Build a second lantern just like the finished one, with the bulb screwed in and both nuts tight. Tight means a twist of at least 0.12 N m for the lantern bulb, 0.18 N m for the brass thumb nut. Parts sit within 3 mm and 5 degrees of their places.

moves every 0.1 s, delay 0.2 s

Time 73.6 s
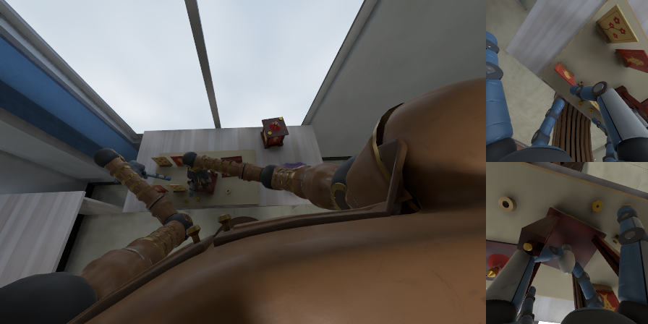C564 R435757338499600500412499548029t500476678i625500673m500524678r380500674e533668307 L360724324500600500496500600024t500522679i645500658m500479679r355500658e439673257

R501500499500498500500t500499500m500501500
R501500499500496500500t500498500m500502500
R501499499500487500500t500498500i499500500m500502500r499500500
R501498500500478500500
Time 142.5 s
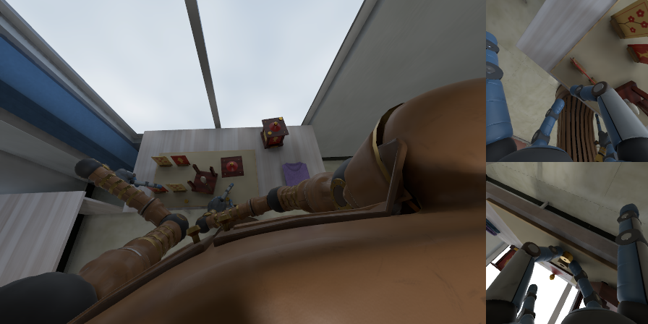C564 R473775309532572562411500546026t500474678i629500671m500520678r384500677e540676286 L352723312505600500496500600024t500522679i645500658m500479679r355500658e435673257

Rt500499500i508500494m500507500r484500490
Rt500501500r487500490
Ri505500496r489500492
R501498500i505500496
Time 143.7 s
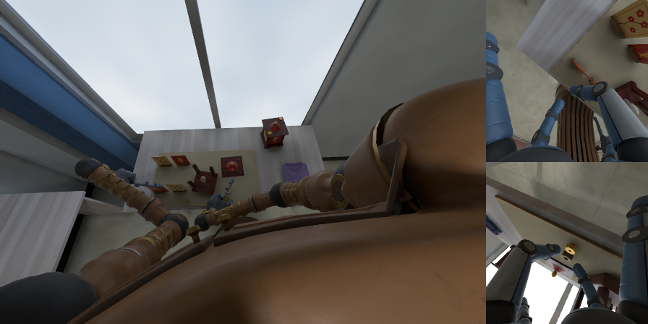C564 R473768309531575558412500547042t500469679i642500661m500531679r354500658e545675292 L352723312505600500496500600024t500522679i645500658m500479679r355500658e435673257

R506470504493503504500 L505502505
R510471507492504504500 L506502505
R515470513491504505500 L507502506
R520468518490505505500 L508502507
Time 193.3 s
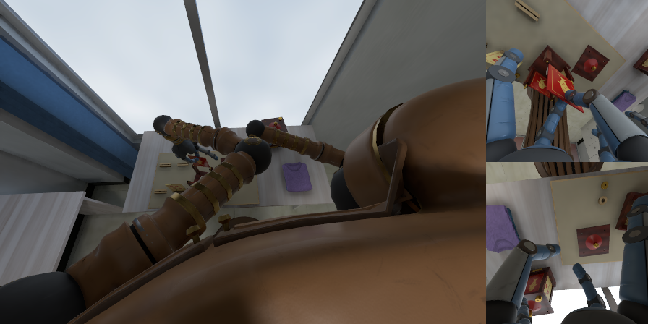C564 R513715352500600500433500574042t500469679i642500661m500531679r354500658e609649313 L435706352521598500515497599000t500507678i615500677m500491678r384500677e507608300

L499503499
L500503499
L500503499
L499503499
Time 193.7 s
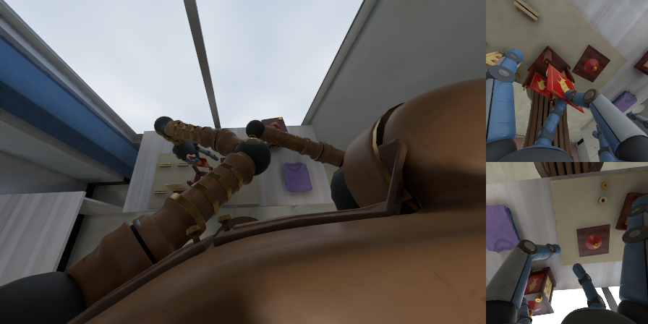C564 R513715352500600500433500574042t500469679i642500661m500531679r354500658e609649313 L435708352521598500515497599000t500507678i615500677m500491678r384500677e506609300

L499503499
L499503499
L499503498
L499504498
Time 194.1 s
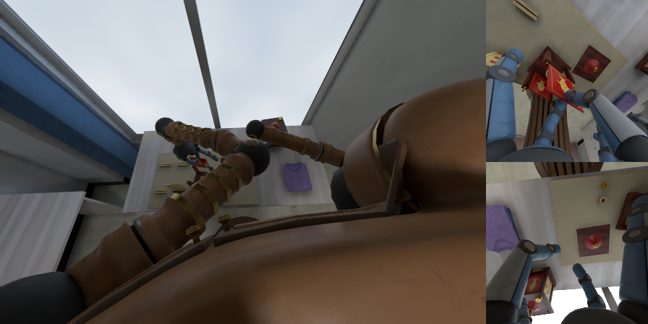C564 R513715352500600500433500574042t500469679i642500661m500531679r354500658e609649313 L435710352521598500515497599000t500507678i615500677m500491678r384500677e506610300

L499504499
hold
hold
Lt500487492m500522485
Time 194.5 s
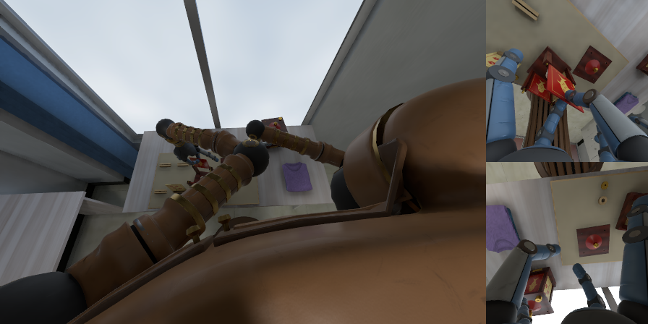C564 R513715352500600500433500574042t500469679i642500661m500531679r354500658e609649313 L435711352521598500515497599000t500507678i615500677m500491678r384500677e505611300

hold
L500501498
L500505498
L499510499
L499513498
L499515498
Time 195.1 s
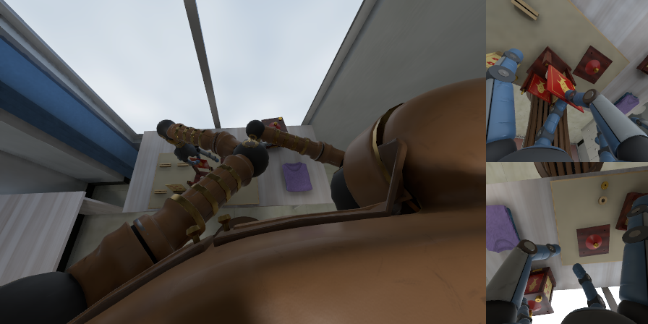C564 R513715352499600500433500574042t500469679i642500661m500531679r354500658e609649313 L435713352521598500515497599000t500507678i615500677m500491678r384500677e505611299

L499517499
L499518498
L499519497
L500520498
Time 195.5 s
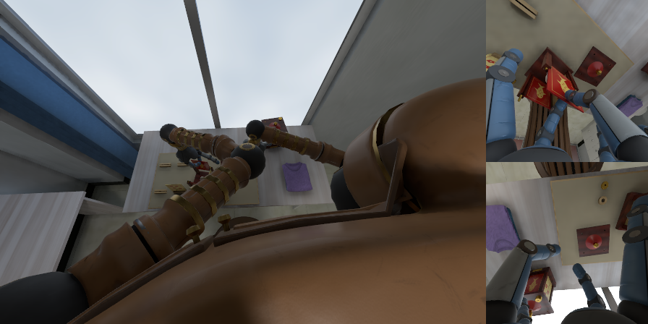C564 R513715352500600500433500574042t500469679i642500661m500531679r354500658e609649313 L435720352521598499515497599000t500507678i615500677m500491678r384500677e503615299

L501520498
L501519497
L500517498
L500515498
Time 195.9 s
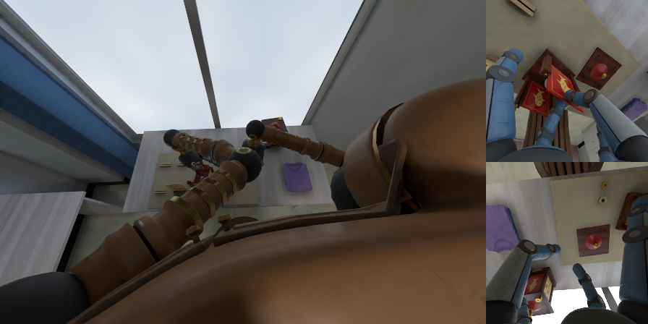C564 R513715352499600500433500574042t500469679i642500661m500531679r354500658e609649313 L435730351521598499515497599000t500507678i615500677m500491678r384500677e501619298

L500513498e494504502
L500511498
L500508498
L500505498
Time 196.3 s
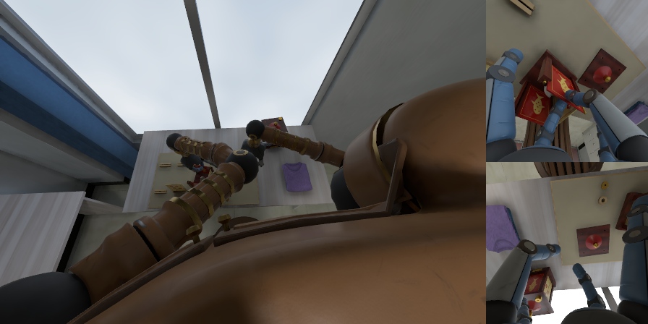C564 R513715352500600500433500574042t500469679i642500661m500531679r354500658e609649313 L435736351521598500515497599000t500507678i615500677m500491678r384500677e499622298

hold
L500500498
hold
hold
L499501498
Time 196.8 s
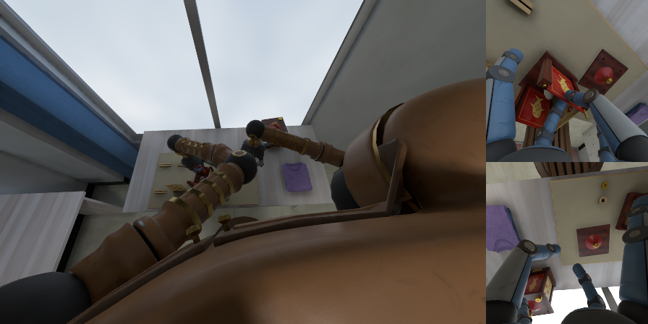C564 R513715352500600500433500574042t500469679i642500661m500531679r354500658e609649313 L435738351521598500515497599000t500508678i615500677m500491678r384500677e498623298

L499502499
L499502499
L499501500
L499501500
hold
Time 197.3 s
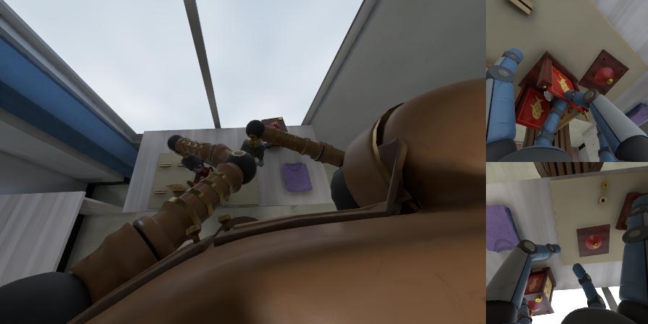C564 R513715352500600500433500574042t500469679i642500661m500531679r354500658e609649313 L435739352521598500515497599000t500507678i615500677m500491678r384500677e497624298

L499499499
hold
hold
L500500499
L500501499
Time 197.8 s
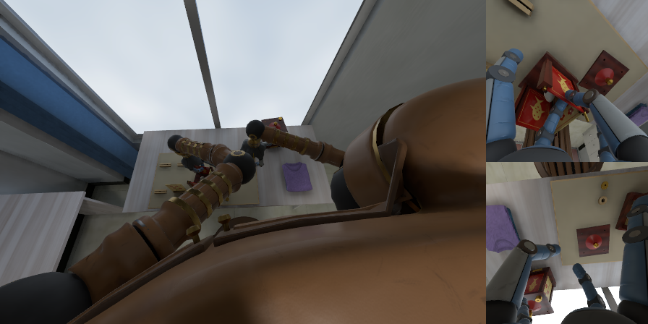C564 R513715352500600500433500574042t500469679i642500661m500531679r354500658e609649313 L435740352521598500515497599000t500507678i615500677m500491678r384500677e497624298

L499501499
L499501499
L499501499
L500502499
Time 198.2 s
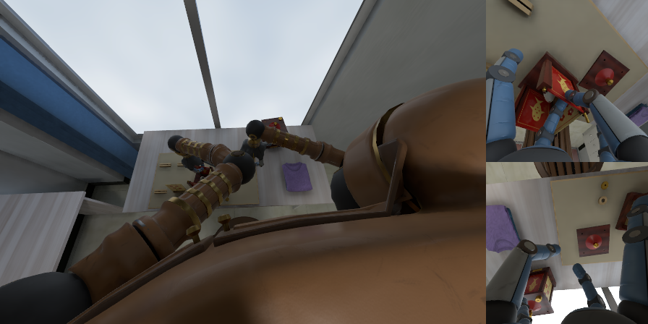C564 R513715352500600500433500574042t500469679i642500661m500531679r354500658e609649313 L435740352521598500515497599000t500507678i615500677m500491678r384500677e496624298

hold
L500501498
L500499499
hold
L499500499
hold
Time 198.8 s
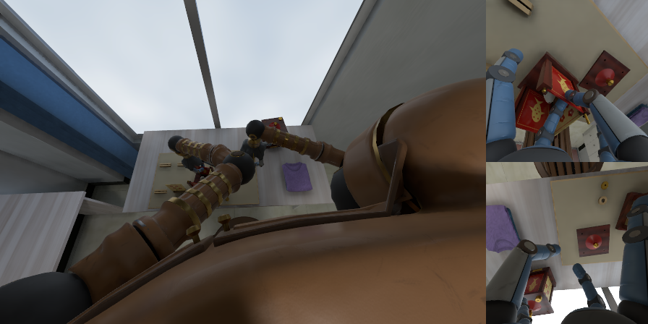C564 R513715352500600500433500574042t500469679i642500661m500531679r354500658e609649313 L435741352521598500515497599000t500507678i615500677m500491678r384500677e496624298

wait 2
Lt500493496m500511493
Lt500501500m500501500
Lm500499500
Lt500502500m500499500
Lt500502499m500498499
Lt500503499m500498499
Lt500509500i513500494m500491499r487500494
